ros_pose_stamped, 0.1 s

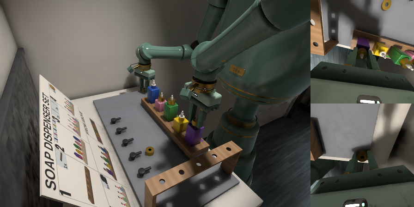R 304 -416 27, 0 0 -100, 34 -94 0, 29. L 337 42 139, -1 1 -100, 4 -100 -1, 29. Base. Camera 687 368 493, -42 -73 -54, -88 48 4
right_pose: {position: {x: 0.3041, y: -0.4164, z: 0.0266}, orientation: {x: 0.985, y: 0.173, z: 0.001, w: 0.001}}
right_gripper: {position: 0.0288}
left_pose: {position: {x: 0.3368, y: 0.0418, z: 0.1389}, orientation: {x: -1.000, y: -0.021, z: 0.003, w: 0.003}}
left_gripper: {position: 0.0291}
base: {forward: 0.0000, left: 0.0000, turn_left: 0.000}

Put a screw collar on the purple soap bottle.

right_pose: {position: {x: 0.3044, y: -0.4163, z: 0.0263}, orientation: {x: 0.985, y: 0.173, z: 0.001, w: 0.001}}
right_gripper: {position: 0.0000}
left_pose: {position: {x: 0.3364, y: 0.0396, z: 0.1356}, orientation: {x: -0.987, y: 0.160, z: 0.002, w: 0.000}}
left_gripper: {position: 0.0000}
base: {forward: 0.0002, left: 0.0002, turn_left: 0.000}
